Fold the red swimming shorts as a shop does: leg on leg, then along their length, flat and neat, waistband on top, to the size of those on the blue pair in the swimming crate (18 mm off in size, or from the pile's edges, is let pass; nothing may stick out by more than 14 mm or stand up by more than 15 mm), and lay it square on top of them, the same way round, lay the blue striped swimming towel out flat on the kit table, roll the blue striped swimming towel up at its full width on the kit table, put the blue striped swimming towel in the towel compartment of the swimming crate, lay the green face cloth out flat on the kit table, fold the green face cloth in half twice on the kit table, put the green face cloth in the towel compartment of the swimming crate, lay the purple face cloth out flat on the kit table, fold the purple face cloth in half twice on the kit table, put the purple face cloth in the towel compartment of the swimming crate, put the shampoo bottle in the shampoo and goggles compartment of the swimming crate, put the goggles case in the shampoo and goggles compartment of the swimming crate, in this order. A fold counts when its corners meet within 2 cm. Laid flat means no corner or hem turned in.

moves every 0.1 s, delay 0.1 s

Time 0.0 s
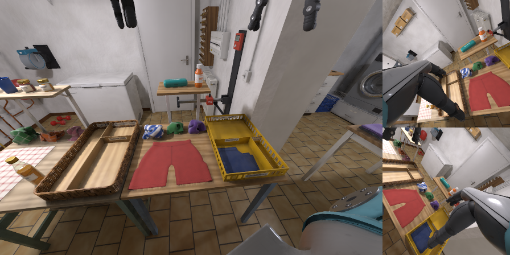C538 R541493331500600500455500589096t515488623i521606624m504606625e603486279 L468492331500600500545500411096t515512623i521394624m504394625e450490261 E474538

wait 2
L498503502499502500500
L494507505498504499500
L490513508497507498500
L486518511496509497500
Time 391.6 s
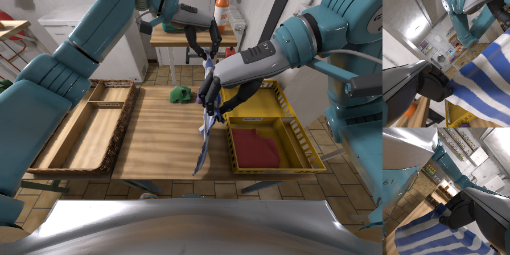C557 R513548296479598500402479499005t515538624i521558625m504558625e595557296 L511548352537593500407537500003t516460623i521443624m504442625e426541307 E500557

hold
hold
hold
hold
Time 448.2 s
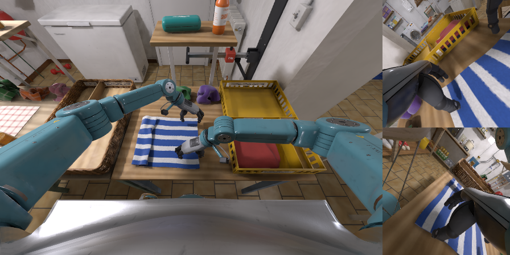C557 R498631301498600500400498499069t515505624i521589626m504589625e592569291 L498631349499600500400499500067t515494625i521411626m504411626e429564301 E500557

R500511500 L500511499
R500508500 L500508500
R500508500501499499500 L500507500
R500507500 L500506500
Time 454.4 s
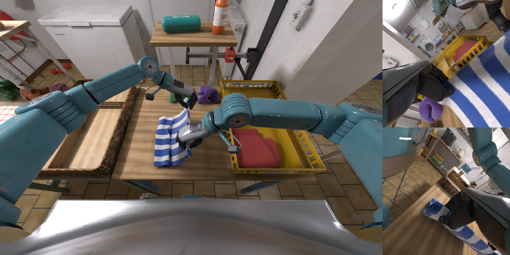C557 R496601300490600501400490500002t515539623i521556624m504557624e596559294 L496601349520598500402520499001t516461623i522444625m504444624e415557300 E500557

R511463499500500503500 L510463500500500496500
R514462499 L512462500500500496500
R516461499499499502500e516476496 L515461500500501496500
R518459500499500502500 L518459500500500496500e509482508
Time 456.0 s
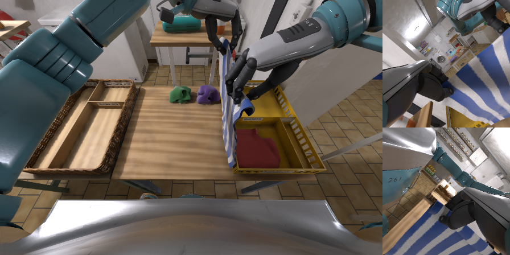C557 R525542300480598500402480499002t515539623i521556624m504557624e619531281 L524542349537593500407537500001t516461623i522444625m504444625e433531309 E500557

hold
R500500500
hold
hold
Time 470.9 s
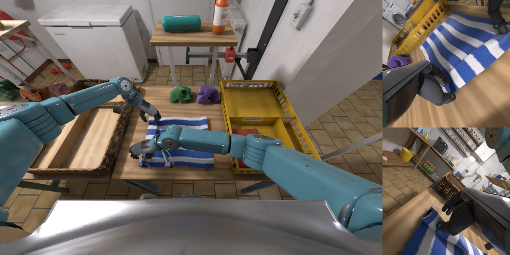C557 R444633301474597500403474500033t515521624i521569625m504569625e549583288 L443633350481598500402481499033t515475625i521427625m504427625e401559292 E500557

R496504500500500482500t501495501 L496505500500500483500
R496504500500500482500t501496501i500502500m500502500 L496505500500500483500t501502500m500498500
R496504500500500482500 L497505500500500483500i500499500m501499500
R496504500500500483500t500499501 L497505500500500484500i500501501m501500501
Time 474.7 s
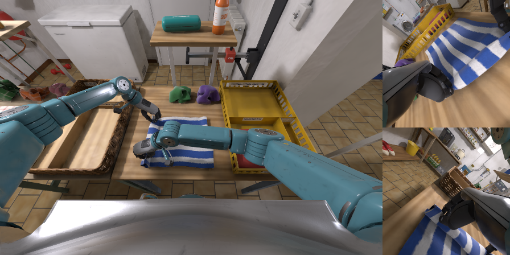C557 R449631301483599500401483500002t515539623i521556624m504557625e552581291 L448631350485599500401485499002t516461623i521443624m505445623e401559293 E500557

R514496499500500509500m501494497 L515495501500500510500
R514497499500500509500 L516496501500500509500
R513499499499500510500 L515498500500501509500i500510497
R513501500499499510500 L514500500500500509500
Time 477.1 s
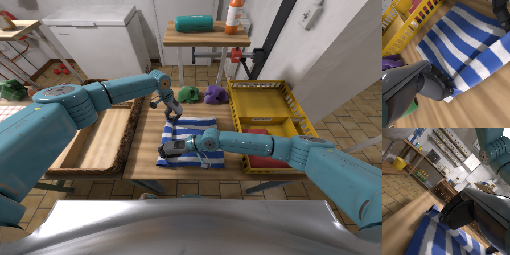C557 R472629300456590500410456500002t514539623i520555625m504556625e583582286 L471629351456590500410456500001t516461624i522443625m505446624e425555304 E500557

R508500499 L508501500 B500508500
R505500500 L505500500 B500505500
R502500500 L503500500
hold
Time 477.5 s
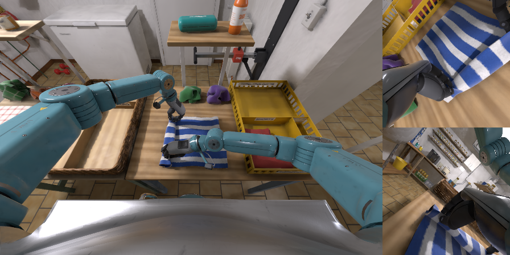C557 R475630300456590500410456500002t514539623i520555625m504556625e585581285 L474629350456590500410456499001t516461624i522443625m505446624e427555304 E500557

hold
hold
hold
R499502500500501501500m500495498
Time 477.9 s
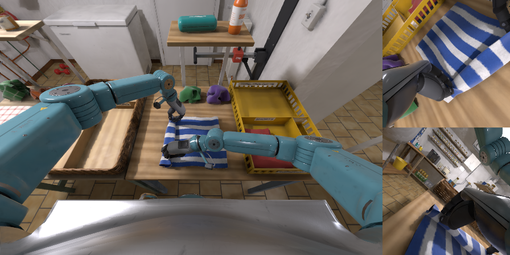C557 R475630300456590500410456500002t514539623i520555625m504556625e585581285 L474629351456590500410456499001t516461624i522443625m505446624e427555304 E500557

R499504500500503502500t502507498i500495498m500498499
R499506500500504502500t501499501i501501500m500501500
R499505500500503503500t501494501i501505500m500504500
R499503500500501506500t501494501i501505501m500504500
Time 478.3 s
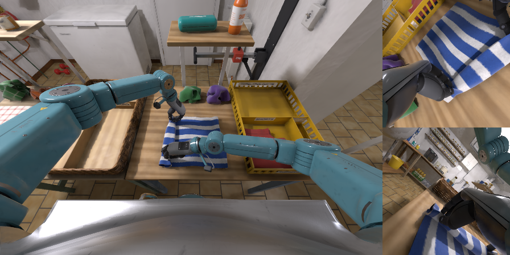C557 R475631300454589501411454503004t515538624i521557625m504557625e585583283 L474629351456590500410456500001t516461624i522443625m505446624e427555304 E500557

R500501500501500508500t500494501i500504501
R500500501501500510500t500495500i500504500m500504500
R499499501500499509500t500498500i500502500m500502500
R497499500500499500500t500496500i500505500m500505500
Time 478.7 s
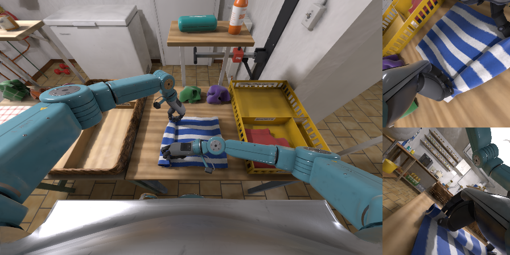C557 R474631300443582502418443503016t515531624i521562625m504562625e586586279 L474629351456590500410456499001t516461624i522443625m505446624e427555304 E500557

R494498500500499491500t500498500i500503500m500503500
R494498501500499488500t500493500i500506500m500507500
R495499500500499488500t500498500i500502500m500502500
R493499499499499487500t500495500i500504500m500504500
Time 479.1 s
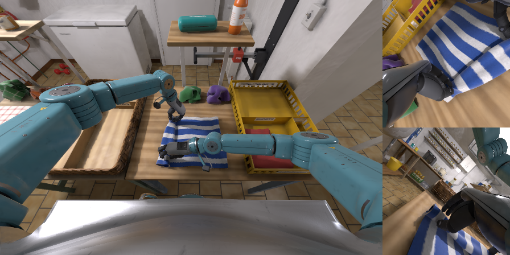C557 R472631300453588501412453502026t515526624i521567625m504568625e584579287 L474629350456590500410456500001t516461624i522443625m505446624e427555304 E500557

R491499500499500485500t500492500i500508500m500508500
R492500501499500484500
R494502501500500483500t500498500i500502500m500502500
R495503501500500483500t500497500i500502500m500502500
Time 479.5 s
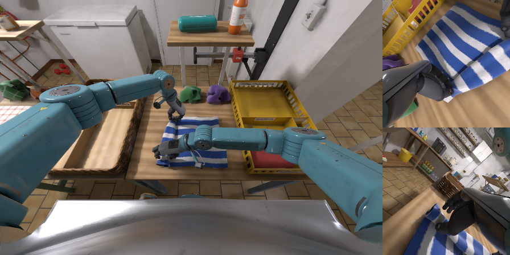C557 R470631300473596500404473501041t515519624i521575625m504575625e577579290 L474629351456590500410456500001t516461624i522443625m505446624e427555304 E500557

R495503500500500482500t501500500i500499500m500499500
R495503500500500482500t500496500i500503500m500503500
R495504500500500482500t500499500i500501500m501500500
R496505500500500483500t500496500i500505500m500504500
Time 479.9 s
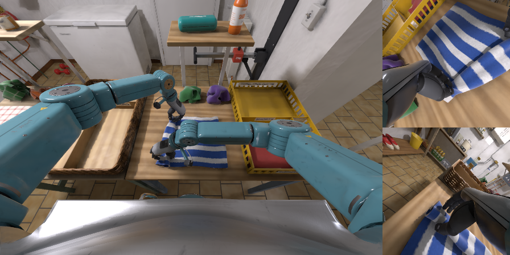C557 R469633301499600500400499502043t515518624i521576625m504576625e566576295 L474629351456590500410456500001t516461624i522443625m505446624e427555304 E500557

R496505500499500483500
R497504500499500487500
R498502500m500502500
R500502500500500498500
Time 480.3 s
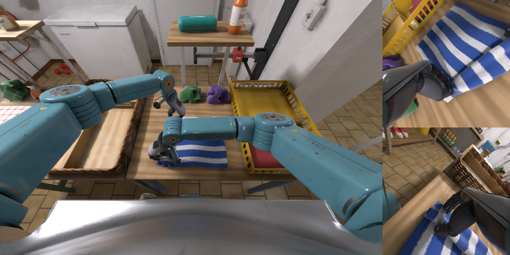C557 R468634301519598499402519501048t515515624i521578625m504577625e554572298 L474629351456590500410456499001t516461624i522443625m505446624e427555304 E500557

Rm500503501
hold
R500501500500500497500t500498500i500505500m500505501
R500499500500500492500t500500501i499503500m500504501
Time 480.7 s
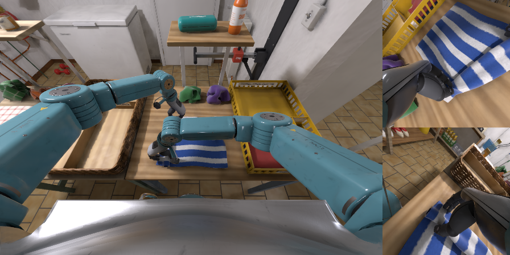C557 R468634301520598499402520502049t515514624i521578625m504578625e553572298 L474629351456590500410456500001t516461624i522443625m505446624e427555304 E500557

R499498500500499489500t500497500i499507500m500508500
R499497500500499488500t500501500i500503500m500503500
R496498500500500488500i501500500m500501500e476497496
R492500500500501488500t501518497i500488499m500493499e471502491
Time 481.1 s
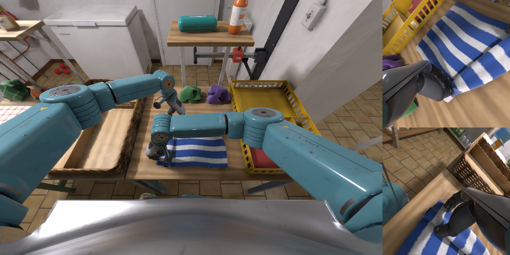C557 R468633301535594500406535501054t515513625i521582625m504583625e546568299 L474629351456590500410456500001t516461624i522443625m505446624e427555304 E500557

R490501500499501488500t500503500i500498500m500498500e467501489
R491501500499500487500t500503500i500495500m500495500
R492501500500500487500t500500501i500496501m500492501
R492501500501501487500m500490501
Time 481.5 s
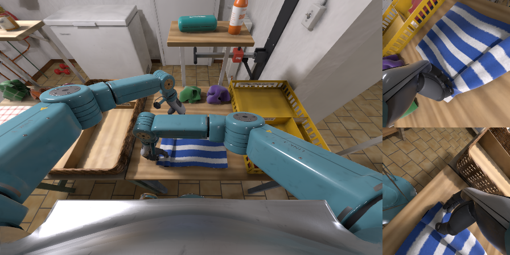C557 R465633301554584498416554501038t515521624i521573625m504574625e529567294 L474629351456590500410456500001t516461624i522443625m505446624e427555304 E500557

R495502500500501495500t500503500i500496500m500496500e484501491
R500502500500500507500t500504500i500494500m500495500
R504502500501500515500t500504500i500495500
R504502500501500517500t500504500i500496500m500496500
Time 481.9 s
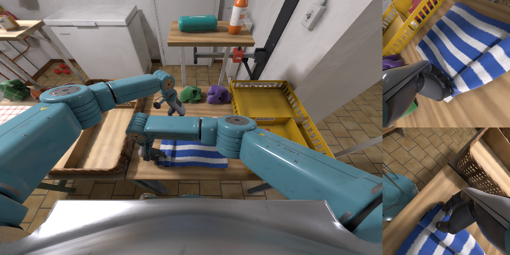C557 R464633301552585498415552502028t515524624i521567625m504567625e527568292 L474629351456590500410456500001t516461624i522443625m505446624e427555304 E500557

R503502500501500517500t500504500
R503502500500500517500t501515496i500490497m500495498
R503502500500500518500t502527490i499482493m500491496
R503502500501500518500t503527489i499481493m500490496
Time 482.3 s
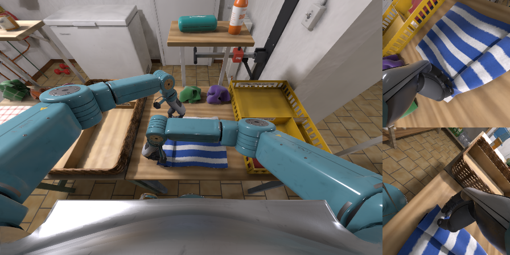C557 R464634301529596499404529503011t516535623i521559624m504562624e542574294 L474629351456590500410456499001t516461624i522443625m505446624e427555304 E500557

R503501499501500517500t501511496i500493498m500495499
R503499500500500516500t499484506i501511504m500508504
R502498500500500515500t499483505i501511503m500511504
R502498500500500515500t499488504i500508502m500506502
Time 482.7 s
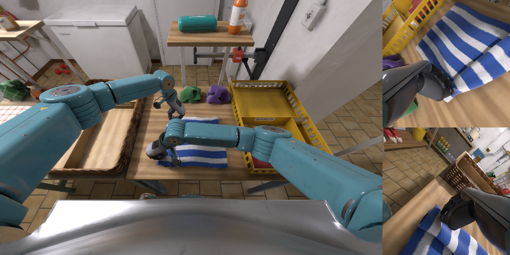C557 R464634301505600500400505503006t516539622i521559624m504560624e556580292 L474629351456590500410456499001t516461624i522443625m505446624e427555304 E500557

R499499500500499510500t500491501i500506500m500505500
R495501500500499500500t500491500i500505500m500504500
R493502500500499492500t500491500m500505500
R495502500500500487500t500493500
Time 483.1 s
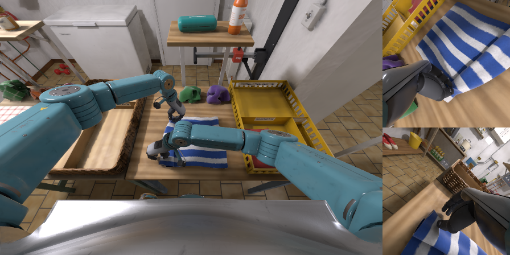C557 R463634301499600500400499502029t515524624i521568625m504568625e558581291 L474629351456590500410456499001t516461624i522443625m505446624e427555304 E500557

R496503500500500485500t500492500i500505500m500505500
R496504500499500485500t500492500
R497503500499500489500
R499501500500500494500
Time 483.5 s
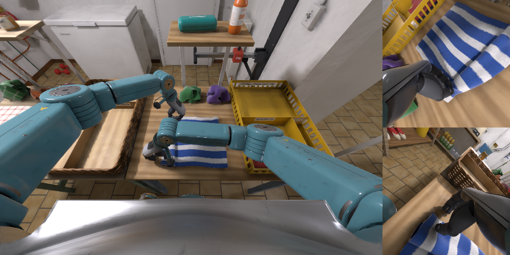C557 R462636300517599499402517501040t515517624i521572625m504573625e550578293 L474629351456590500410456500001t516461624i522443625m505446624e427555304 E500557

Rt501501500
Rt500504500
hold
Rt500503500
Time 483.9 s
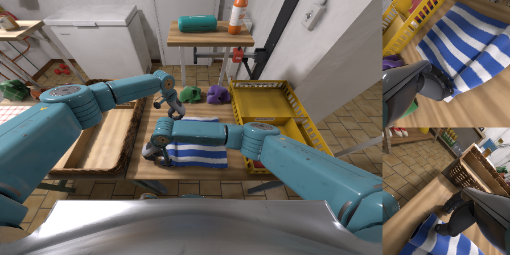C557 R462635301520598499402520501040t515518624i521573625m504573625e547577293 L474629351456590500410456500001t516461624i522443625m505446624e427555304 E500557

hold
Ri500501501
R501501500t500503500i500498500m500497500
R504501501500501496500t500504500i500496500m500495500
R507501501500501492500t500507500i500495500m500493500
R507501500500501490500t500509500i500496500
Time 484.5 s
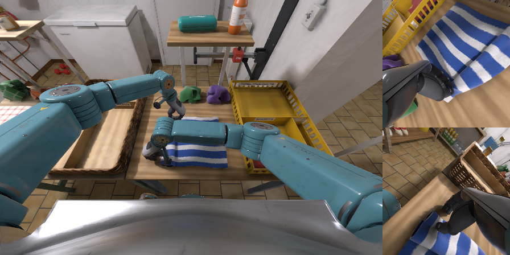C557 R463635301523597499403523502032t515522624i521570625m504569625e546577293 L474629351456590500410456499001t516461624i522443625m505446624e427555304 E500557

R506501500500501490500t500510500i500494500m500495500
R505501500500501493500t500503500m500495500
R505501500500501498500t500503500i500496500m500495500
R504499500500500505500t500502500i500496500m500495500
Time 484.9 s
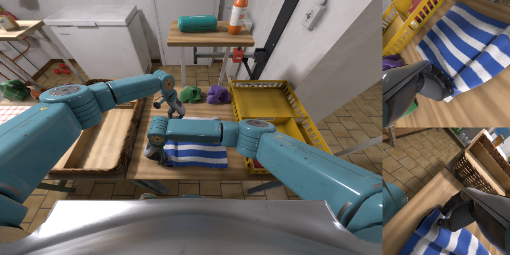C557 R466635301534594499406534504017t515531624i521564625m504563625e543575294 L474629351456590500410456499001t516461624i522443625m505446624e427555304 E500557

R504497500500500510500i500496500m500496500
R503497500501500513500t500503500i500496500e525506500
R503498500501501513500t500503499i500498499
R503499500500501513500t501510497i499494498m500496498
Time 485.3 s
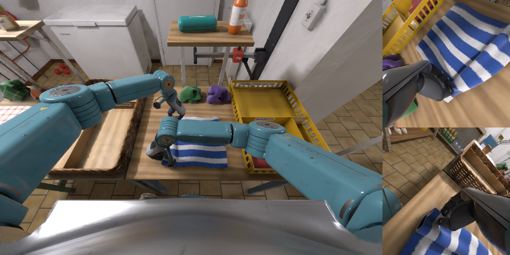C557 R467635301520598500402520504010t515534624i521559625m504558625e551577294 L474629351456590500410456500001t516461624i522443625m505446624e427555304 E500557

R503499500500500512500t501516495i499491497m500494498
R502499500t501515495i499491497m500495498
R500500499500500502500
Rt501511496i500491497m500497499
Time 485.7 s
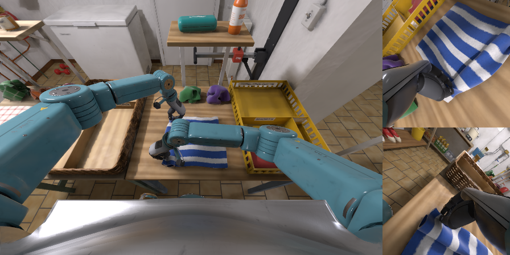C557 R467634301507600500400507504000t515541622i520556624m504554623e559579292 L474629351456590500410456499001t516461624i522443625m505446624e427555304 E500557

R500500500
hold
Rt501512495i499490496m500497499
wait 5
R500501500
hold
hold
R501500500500500501500
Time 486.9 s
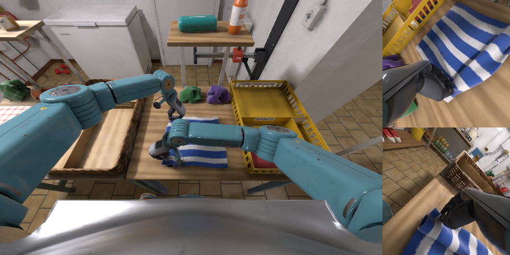C557 R467634301507600500400507505000t515542622i520556624m504553624e559580292 L474629351456590500410456500001t516461624i522443625m505446624e427555304 E500557

R502496500500499504500
R504492500500497506500
R506491500500497508500
R507491500500497509500
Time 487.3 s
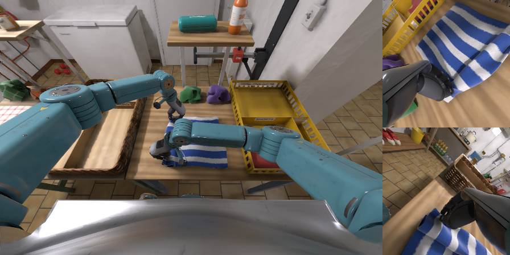C557 R468633301502600500400502503000t515542622i520556624m504553624e562580292 L474629351456590500410456500001t516461624i522443625m505446624e427555304 E500557

R508493500500498509500
R508494500500499510500t502512496
R509495500500500510500
R510496500500500510500m501497499
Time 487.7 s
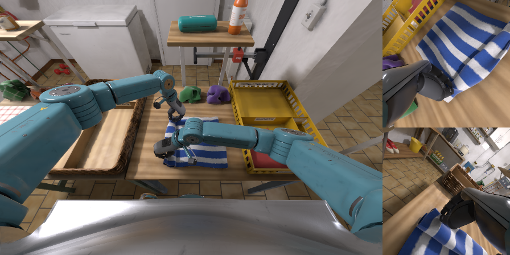C557 R471629301489599500401489500000t515542622i520556624m504553624e570581290 L474629351456590500410456500001t516461624i522443625m505446624e427555304 E500557

R511497500500500510500
R512498499500500510500i500489496m500496498
Rm500496498
R503500500500500502500
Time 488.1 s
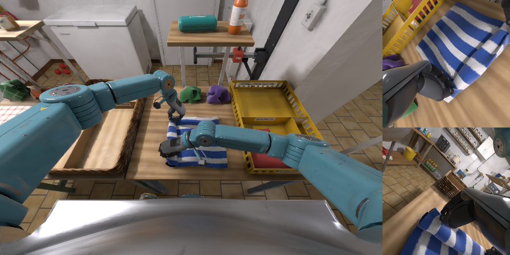C557 R475628301474597500403474500000t515542623i520557625m504553624e580582286 L474629351456590500410456500001t516461624i522443625m505446624e427555304 E500557

Rt501512495
hold
R501500500 L501499500
R505497499500500503500 L506496500500500501500
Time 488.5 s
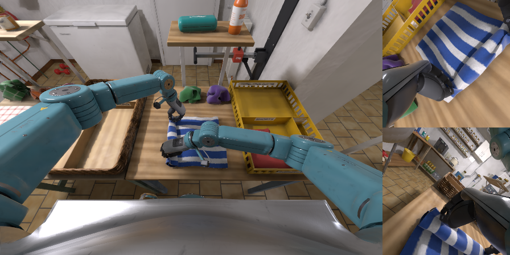C557 R475628300472596500404472500000t515543622i521557625m504550623e581582286 L474629351456590500410456499001t516461624i522443625m505446624e427555304 E500557

R510494499500500506500 L510494500500500502500
R514495499500500507500 L513494500500500503500
R515496500500500507500 L515496499500500503500
R517500500500500507500 L516499499500500503500
